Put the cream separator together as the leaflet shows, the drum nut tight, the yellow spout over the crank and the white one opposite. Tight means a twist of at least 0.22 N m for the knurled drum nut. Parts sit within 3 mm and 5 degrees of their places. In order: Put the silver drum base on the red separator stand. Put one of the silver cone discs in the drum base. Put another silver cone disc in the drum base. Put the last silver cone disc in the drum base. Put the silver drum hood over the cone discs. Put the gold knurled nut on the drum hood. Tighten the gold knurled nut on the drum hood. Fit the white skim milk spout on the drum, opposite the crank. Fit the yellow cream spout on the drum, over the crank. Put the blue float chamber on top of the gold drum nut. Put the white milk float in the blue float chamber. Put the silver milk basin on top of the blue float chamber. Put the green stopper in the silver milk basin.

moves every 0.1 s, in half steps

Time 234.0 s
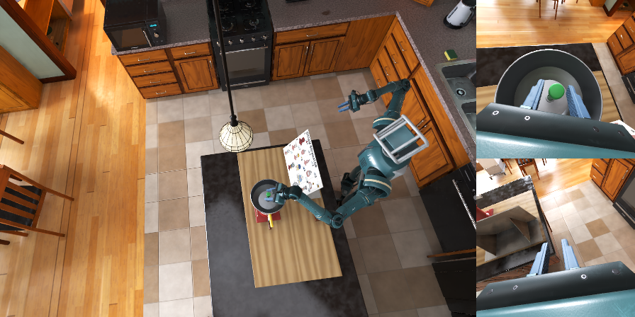C566 R644908517426567502503500600024e748894548 L515897364434573517524499597044e608899329

hold
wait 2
L503472499
L510446498
L533432496499504502500
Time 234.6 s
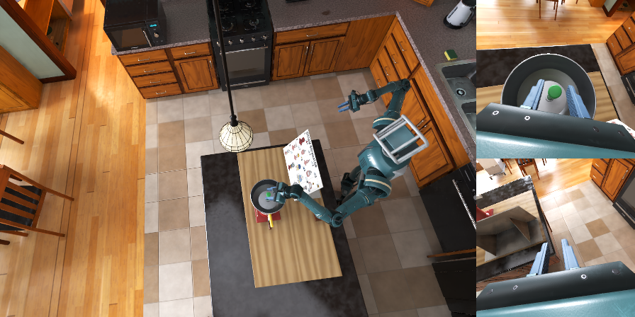C566 R644908517426567502503500600024e748894548 L516890364434573517524500597044e607897330

L557442491499510502500
L582472485502516501500
L594508484502522501500
L598534484500524500500
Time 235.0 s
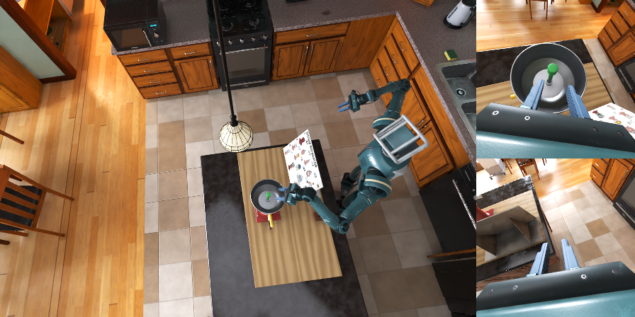C566 R644908516426567502503500600024e748894548 L534887362435572525536500593044e614897321

L596546488500524500500
L595556489500524500500
L591562490502524501500
L589564489503524499500
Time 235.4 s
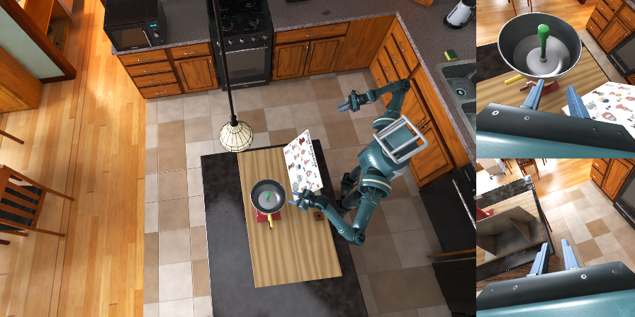C566 R644908517426567502503500600024e748894548 L553898360439571535550500586044e633900305

L589564489503524499500e620484446
L591566490500526500500e621482459
L589564489502526501500e617488471
L589564489503524499500
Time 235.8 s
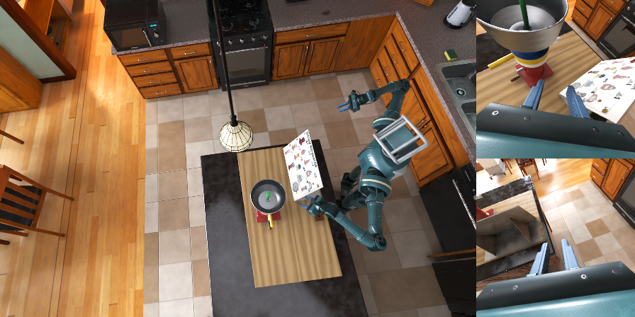C566 R644908517426567502503500600024e748894548 L571911358446571546565500576044e658897296

L583558488503522499500
L568548492500518500500
L547534493500512500500
L524518496500508500500
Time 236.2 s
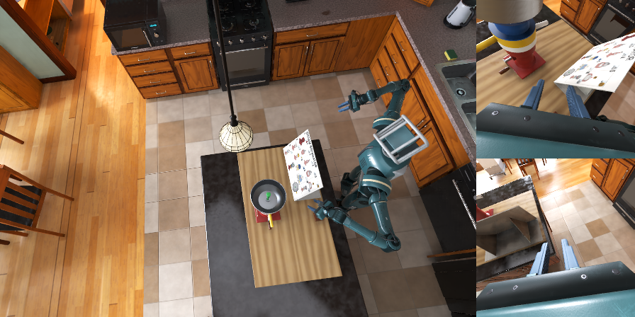C566 R644908517426567502503500600024e748894548 L584920356451570552573500569044e676897295

hold
L500502500
hold
hold
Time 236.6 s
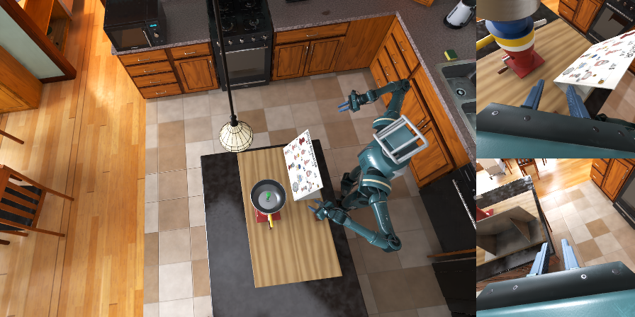C566 R644908517426567502503500600024e748894548 L584920356451570552573500568044e677897295

hold
hold
hold
hold
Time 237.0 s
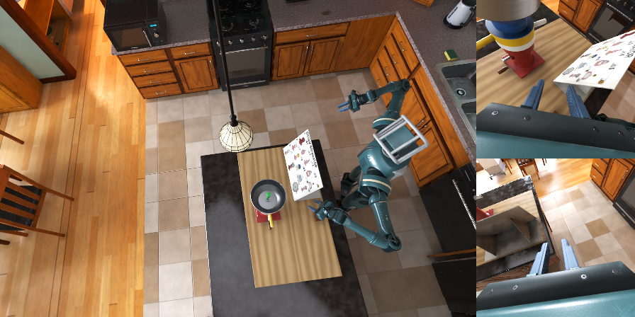C566 R644908517426567502503500600024e748894548 L584920356452570552573500568044e677897295

hold
hold
hold
hold
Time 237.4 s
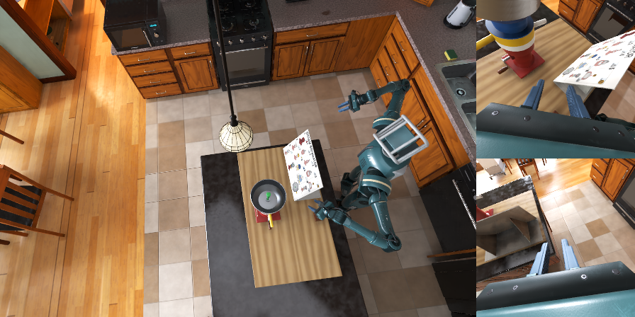C566 R644908517426567502503500600024e748894548 L584920356452570552573500568044e677897295

done
